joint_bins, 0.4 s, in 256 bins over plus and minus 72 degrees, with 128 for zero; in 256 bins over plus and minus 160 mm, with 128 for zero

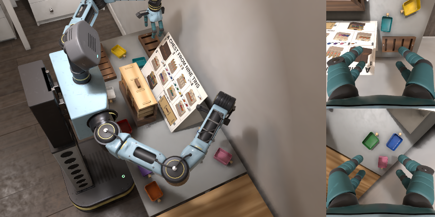R joints 99 60 -84 94 96 -102 -3, 494 -309 241, 1 1 -100, 79 62 2, 70, tips 19 -43 131, 19 43 131, -19 43 131, -19 -43 131. L joints 104 56 -81 96 100 -109 -47, 472 271 290, 0 0 -100, 0 100 0, 70, tips 19 43 131, 19 -43 131, -19 -43 131, -19 44 131. Torso joints 654. Base. Camera -11 -699 1352, 27 43 -86, 91 -41 8

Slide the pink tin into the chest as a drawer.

123 130 125 124 125 135 170 161 128 128 128 128 128 128 128 128 128 128 128 128 128 128 128 128 128 129 128 161 128 128 128 128 128 128 128 128 128 128 128 128 130 128 128 128
